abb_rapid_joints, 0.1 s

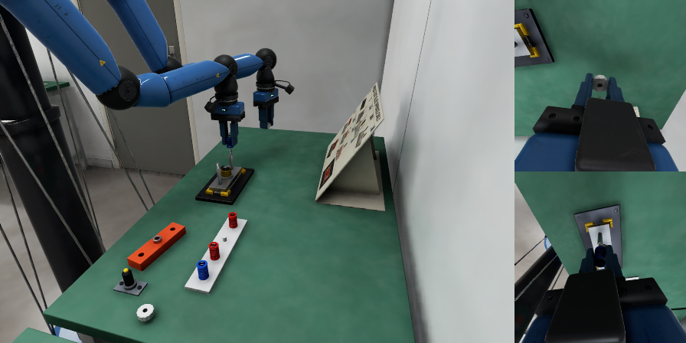R joints -51 24 72 0 -96 -26, 393 173 135, 0 0 -100, 98 -22 0, 22. L joints 17 14 86 0 -100 133, 503 348 131, 0 0 -100, 49 87 0, 29. Torso joints 815. Base. Camera 556 -762 512, -7 88 -46, 100 7 -3
T_ROB_R: MoveAbsJ [-51.1,23.7,72.4,0.2,-96.2,-26.4], vmax, fine, tool0;
T_ROB_R: g_MoveTo 21.8;
T_ROB_L: MoveAbsJ [17.3,14.0,85.9,-0.1,-99.9,133.0], vmax, fine, tool0;
T_ROB_L: g_MoveTo 28.9;
Set_torso [815.2];
Set_base [0.0,0.0,0.0];

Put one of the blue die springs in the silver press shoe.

T_ROB_R: MoveAbsJ [-51.2,23.7,71.1,0.1,-94.9,-26.2], vmax, fine, tool0;
T_ROB_R: g_MoveTo 0.0;
T_ROB_L: g_MoveTo 0.0;
Set_base [-0.1,-0.1,0.0];
